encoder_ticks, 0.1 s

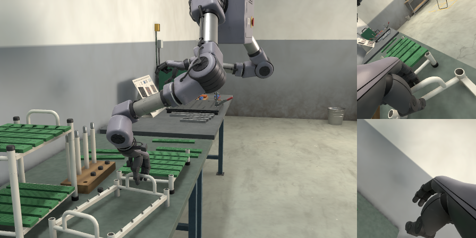R joints -36 26 136 9 -22 9, 395 -282 350, 62 11 -78, 74 24 63, 43, tips 15 18 124, 23 76 125, 5 76 125, -11 40 66, -27 38 59. L joints -24 47 91 85 -74 -107, 212 438 82, 0 0 -100, 8 100 0, 26, tips 15 -27 124, 22 -68 125, 5 -67 125, -11 -40 66, -27 -37 60. Torso joints 679. Base. Camera -279 1548 556, 30 -93 -21, -95 -30 0
1644,2346,3599,2149,1799,2147,43,15,18,124,23,76,125,5,76,125,-11,40,66,-27,38,59,1779,2579,3081,3017,1208,826,26,15,-27,124,22,-68,125,5,-67,125,-11,-40,66,-27,-37,60,679,0,0,2048

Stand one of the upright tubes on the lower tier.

1645,2343,3600,2152,1798,2142,43,15,18,124,23,77,125,5,76,126,-11,40,66,-27,37,60,1745,2627,3129,3055,1234,855,26,15,-26,124,22,-68,125,5,-67,125,-11,-40,65,-27,-37,60,679,0,0,2048
